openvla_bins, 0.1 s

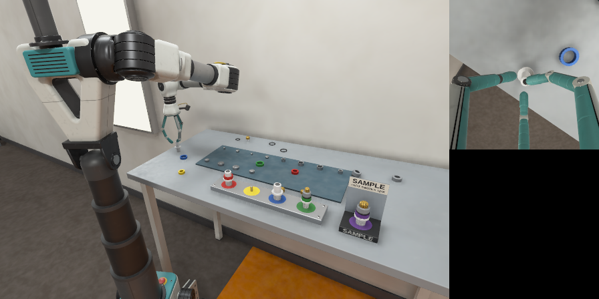R -251 -46 1323, 8 90 42, -41 42 -81, 25, tips 0 -21 199, 9 5 192, -22 12 200. Base. Camera 561, -8 -90 -42

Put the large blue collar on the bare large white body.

128 128 128 128 128 128 61 128 128 128 128 128 128 128 128 128 128 128 128
